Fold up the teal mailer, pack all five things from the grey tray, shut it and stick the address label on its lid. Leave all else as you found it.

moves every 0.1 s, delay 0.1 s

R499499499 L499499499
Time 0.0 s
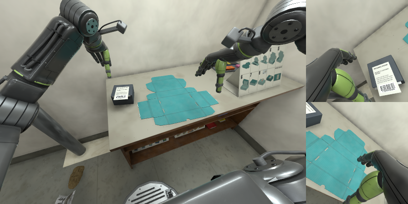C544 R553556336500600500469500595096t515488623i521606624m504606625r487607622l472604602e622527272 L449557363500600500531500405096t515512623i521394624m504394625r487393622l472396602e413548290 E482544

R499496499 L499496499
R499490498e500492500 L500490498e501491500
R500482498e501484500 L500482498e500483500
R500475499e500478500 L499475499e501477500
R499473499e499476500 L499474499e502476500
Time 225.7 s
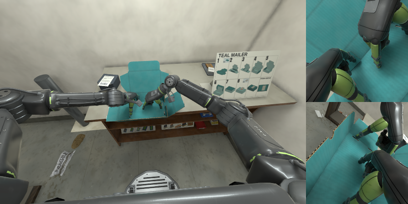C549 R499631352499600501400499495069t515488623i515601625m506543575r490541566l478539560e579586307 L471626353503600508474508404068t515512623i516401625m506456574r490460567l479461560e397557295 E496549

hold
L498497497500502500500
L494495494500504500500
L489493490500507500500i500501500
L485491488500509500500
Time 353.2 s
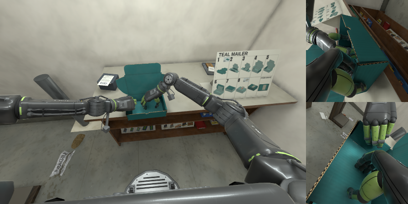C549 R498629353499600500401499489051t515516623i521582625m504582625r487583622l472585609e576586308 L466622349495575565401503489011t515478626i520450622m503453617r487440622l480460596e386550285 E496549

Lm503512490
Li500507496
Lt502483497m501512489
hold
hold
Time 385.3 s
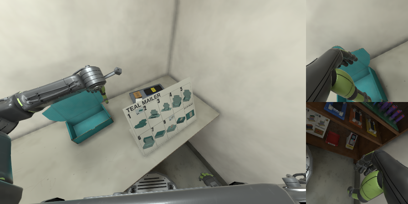C549 R581710259500600500475500597042t515518624i521575625m504575625r487576622l473578609e617596248 L431600350493599507567510427092t515507625i521400626m504400625r487399621l472400605e383562280 E496549

B532445444
B529449448
B526455454
B523462461
B519469468
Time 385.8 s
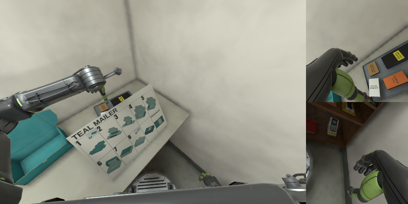C549 R580710259500600500475500597042t515518624i521575625m504575625r487576622l473578609e617596247 L430600349492599507567510427092t515507625i521400626m504400625r487399621l472400605e383562282 E496549

B514477476
B509485485
B504494493
hold
hold
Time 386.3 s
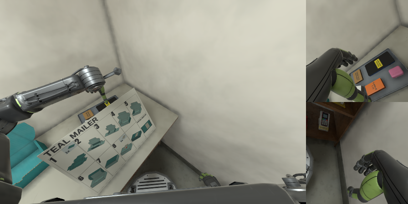C549 R579710259500600500475500597042t515518624i521575625m504575625r487576622l473578609e619596247 L430600349493599507567510427092t515507625i521400626m504400625r487399621l472400605e386562284 E496549

hold
R501500501
hold
hold
hold
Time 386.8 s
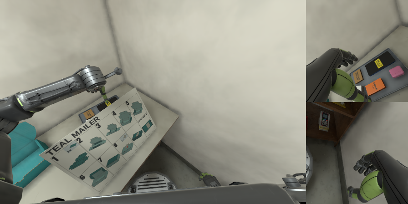C549 R580710260500600500475500597042t515518624i521575625m504575625r487576622l473578609e620596248 L431600350493599507567510427092t515507625i521400626m504400625r487399621l472400605e387562286 E496549

hold
L499499499
Le500490501
Le498477501
Le497472500
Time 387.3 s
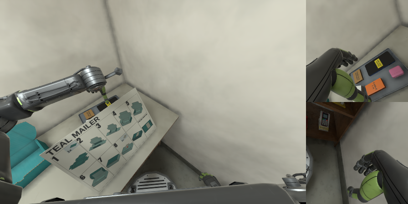C549 R580710260500600500475500597042t515518624i521575625m504575625r487576622l473578609e620596248 L431600350493599507567510426092t515507625i521400626m504400625r487399621l472400605e387561286 E496549

Le500473500
Le501471500
Le503472501
Le504472500
Le506471500
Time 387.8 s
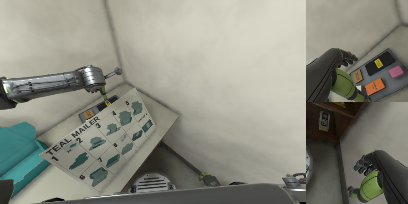C549 R580710260500600500475500597042t515518624i521575625m504575625r487576622l473578609e620596248 L431600350493599507567510427092t515507625i521400626m504400625r487399621l472400605e387546286 E496549

Le507472500
Le509470500
Le511470500
Le511474500
hold
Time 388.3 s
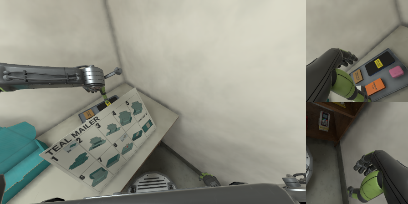C549 R580710260500600500475500597042t515518624i521575625m504575625r487576622l473578609e620596248 L431600350493599507567510427092t515507625i521400626m504400625r487399621l472400605e392529286 E496549

hold
hold
hold
E505500
E524500
E555500
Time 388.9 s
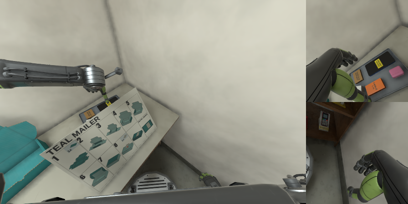C549 R581710259500600500476500597042t515518624i521575625m504575625r487576622l473578609e621596247 L432600351493599507566510426092t515507625i521400626m504400625r487399621l472400605e394526287 E497549

E590500
E618500
E632500
E631500
E615500
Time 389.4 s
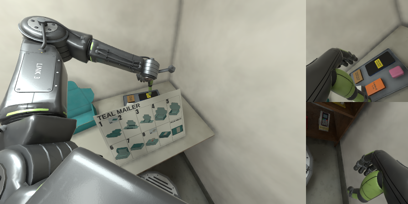C549 R584710214500600500529500596042t515518624i521575625m504575625r487576622l473578609e612596183 L503600369498599510519510402092t515507625i521400626m504400625r487399621l472400605e437526334 E527549

E586500
hold
hold
hold
hold
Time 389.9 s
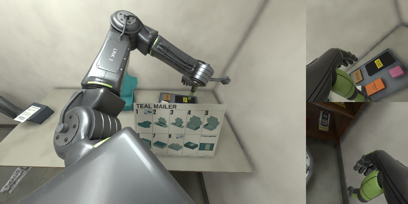C549 R572710185500600500561500579042t515518624i521575625m504575625r487576622l473578609e587596146 L552600359501599510483510402092t515507625i521400626m504400625r487399621l472400605e478526349 E548549

hold
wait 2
L502506505t500496500i500504500m500504500r500504500l500503501
L505513511499500500500e503516505
L507519517498500500500t500496501i500501500m500501500
L508521520498500500500t500484501i500507501m500504500
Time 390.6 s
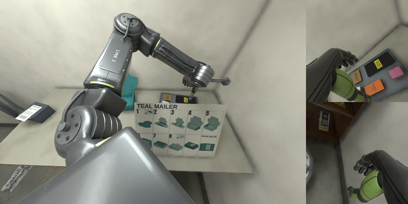C549 R572710185500600500561500579042t515518624i521575625m504575625r487576622l473578609e587596146 L554603361501600510482510402085t515503625i521404626m504403625r487402621l473405607e480529351 E549549

L508522521498501500500t500495501i500502500m500502500
L508521521498501500500t500487500i499507500m500505500
L508520520498500500500t500509498i500496499m500499500
L508520520498500500500i500496499
L509521520498500499500
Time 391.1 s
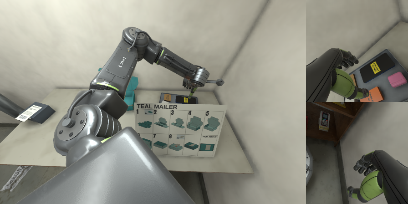C549 R572711185500600500561500579042t515518624i521575625m504575625r487576622l473578609e587596146 L559615372500600505482505402069t515492626i521409626m504407625r487403621l473407608e484538352 E549549

L510523519498500499500e514515499
L508525517t500501500
L506527516
L503528515e508524499
L502528514
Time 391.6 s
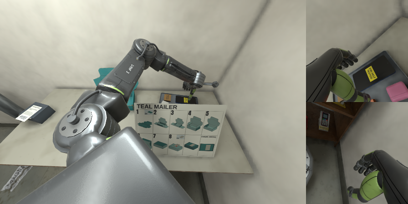C549 R572711185500600500561500579042t515518624i521575625m504575625r487576622l473578609e586596146 L564629382500600502482502402083t515502624i521404625m504404625r487403621l473407608e490547351 E549549

L501529511
L501527507
L499524504
L499516501
L499507500
